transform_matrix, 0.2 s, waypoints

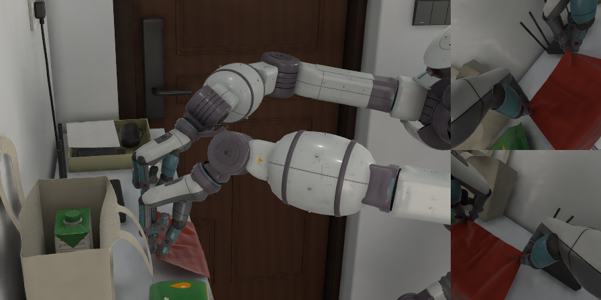R 962 95 1030, 19 16 -97, 96 18 22, 0, tips 21 50 154, 25 66 156, 9 56 78. L 960 301 1026, 18 12 -98, -94 32 -14, 0, tips 22 -49 154, 26 -68 156, 9 -56 78. Camera 1044 1404 1679, -18 -91 -37, -98 19 1
right matrix: -0.212 0.959 0.190 0.962 0.971 0.184 0.155 0.095 0.114 0.217 -0.970 1.030; gripper: 0.000; thumb: 0.021 0.050 0.154; index: 0.025 0.066 0.156; middle: 0.009 0.056 0.078
left matrix: -0.299 -0.936 0.184 0.960 -0.938 0.324 0.124 0.301 -0.175 -0.136 -0.975 1.026; gripper: 0.000; thumb: 0.022 -0.049 0.154; index: 0.026 -0.068 0.156; middle: 0.009 -0.056 0.078

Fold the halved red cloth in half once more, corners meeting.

right matrix: -0.206 0.958 0.199 0.998 0.975 0.185 0.120 0.095 0.078 0.218 -0.973 1.013; thumb: 0.023 0.070 0.146; index: 0.028 0.046 0.148; middle: 0.009 0.055 0.079
left matrix: -0.307 -0.934 0.183 0.996 -0.930 0.335 0.149 0.299 -0.200 -0.124 -0.972 1.010; thumb: 0.023 -0.071 0.147; index: 0.028 -0.047 0.148; middle: 0.009 -0.055 0.079
